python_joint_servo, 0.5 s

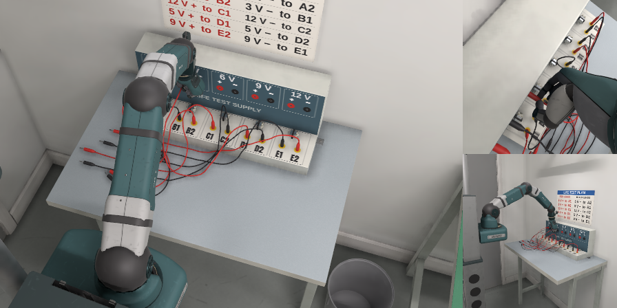R joints -13 56 71 44 107, 707 174 145, 17 63 -76, 4 -77 -63, 0, tips 14 36 106, 19 53 108, 7 44 67. Torso joints 706. Base. Camera -316 -374 1517, 52 19 -83, 36 -93 0
arm.servo_j([-0.220, 0.970, 1.233, 0.774, 1.864])
arm.gripper.move(0.000)
arm.move_thumb(0.014, 0.036, 0.106)
arm.move_index(0.019, 0.053, 0.108)
arm.move_middle(0.007, 0.044, 0.067)
torso.move(0.706)
base.move(0.000, 0.000, 0.000)

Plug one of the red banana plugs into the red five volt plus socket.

arm.servo_j([-0.223, 0.952, 1.260, 0.758, 1.865])
arm.gripper.move(0.014)
arm.move_thumb(0.018, 0.027, 0.107)
arm.move_index(0.017, 0.067, 0.107)
arm.move_middle(0.006, 0.044, 0.074)
base.move(0.001, 0.000, -0.001)
